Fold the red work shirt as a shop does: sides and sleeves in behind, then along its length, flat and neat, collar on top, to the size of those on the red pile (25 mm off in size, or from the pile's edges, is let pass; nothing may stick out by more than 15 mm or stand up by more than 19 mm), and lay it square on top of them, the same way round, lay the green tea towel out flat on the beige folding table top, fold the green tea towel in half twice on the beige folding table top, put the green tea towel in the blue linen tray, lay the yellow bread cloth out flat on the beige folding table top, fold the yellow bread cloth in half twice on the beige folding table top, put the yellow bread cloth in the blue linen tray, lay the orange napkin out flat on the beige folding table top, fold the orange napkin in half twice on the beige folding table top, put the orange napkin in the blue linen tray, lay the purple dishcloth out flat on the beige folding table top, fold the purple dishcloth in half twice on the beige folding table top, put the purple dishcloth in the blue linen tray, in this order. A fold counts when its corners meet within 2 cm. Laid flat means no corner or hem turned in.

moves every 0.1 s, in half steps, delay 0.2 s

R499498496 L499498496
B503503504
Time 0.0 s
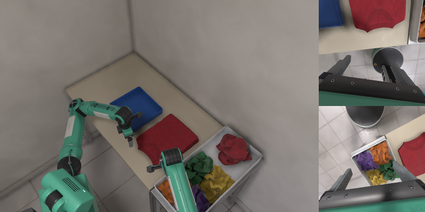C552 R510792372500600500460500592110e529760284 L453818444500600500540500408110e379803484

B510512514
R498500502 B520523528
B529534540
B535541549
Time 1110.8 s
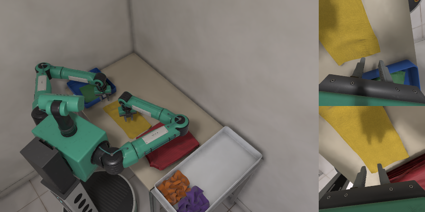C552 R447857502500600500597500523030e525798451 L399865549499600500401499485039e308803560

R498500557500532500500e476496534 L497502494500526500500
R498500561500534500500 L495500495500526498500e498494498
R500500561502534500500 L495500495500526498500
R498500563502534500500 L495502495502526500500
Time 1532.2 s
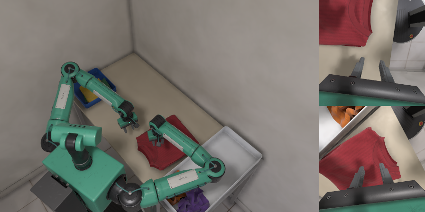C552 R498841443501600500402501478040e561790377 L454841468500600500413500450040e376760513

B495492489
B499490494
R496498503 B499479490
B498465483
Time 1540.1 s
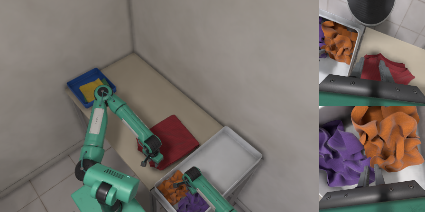C552 R540874388500600500453500588014e590808311 L489842416500600500423500564040e423768478

R496498503
R496500503500500498495
R496500503
hold
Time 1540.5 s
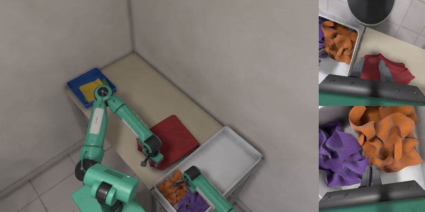C552 R540873389500600500452500588001e590808312 L489842416500600500423500564040e423768478

hold
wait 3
R498498500
hold
hold
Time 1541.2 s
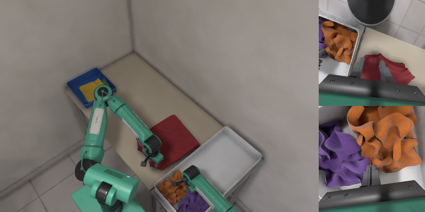C552 R539874390501600499453501588001e590808313 L489842416500600500423500564040e423768478

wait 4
R500496498
R500494500
R498490502
R499486504
R501480504
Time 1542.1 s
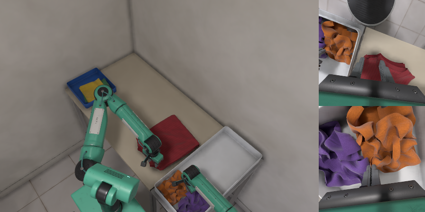C552 R539873390501600499453501588001e590807313 L489842416500600500423500564040e423768478

R501478506
R501478506
R499478506
R501478506
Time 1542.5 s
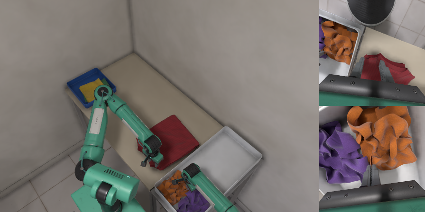C552 R540870391501600499453501588001e590806314 L489842416500600500423500564040e423768478

R503478506
R503480504
R500484502
R500488502
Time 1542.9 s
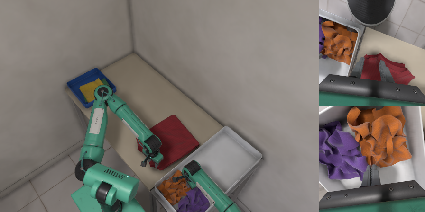C552 R540865393501600499453501588001e590803315 L489842416500600500423500564040e423768478

R500492500
hold
hold
hold
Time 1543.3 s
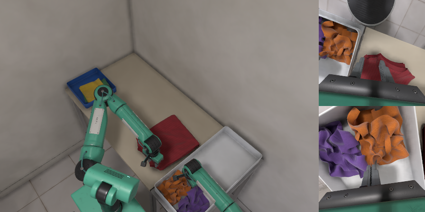C552 R540863394501600499453501588001e589802316 L489842416500600500423500564040e423768478

R500496500500504500500 L500498498500504500500
R503490504500508500500 L502498498500506500500
R507482509502514500500 L504498497500508500500
R514476512502520500500 L506498497500514500500
R516470516500528500500 L508498497500518500500
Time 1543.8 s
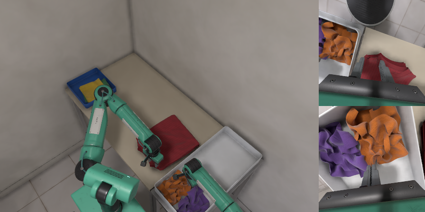C552 R541862394500600499456501590001e589802316 L489842416500600499425500566040e423768478

R519464518500532500500 L510498497500520500500e512496498
R519462520500532500500 L510498497500520500500
R523464519500532500500 L508498497502522500500
R527464521500534500500 L508498497502522500500
